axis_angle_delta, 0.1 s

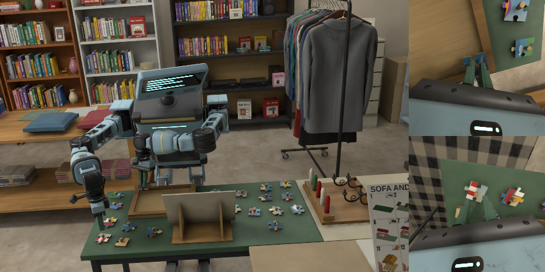R 670 -250 69, -1 0 -100, -93 -37 1, 26. L 336 -132 67, 16 -9 -98, -47 -88 0, 11. Base. Camera 1976 233 962, -93 -3 -38, -1 100 -6

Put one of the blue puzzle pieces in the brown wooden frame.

right position: 0.0 0.0 0.0; rotation: 0.16 0.90 0.40 0.1
left position: 0.3 0.0 -1.2; rotation: 0.38 0.33 0.87 0.1; gripper: 0.0
base: 0.0 0.0 0.0
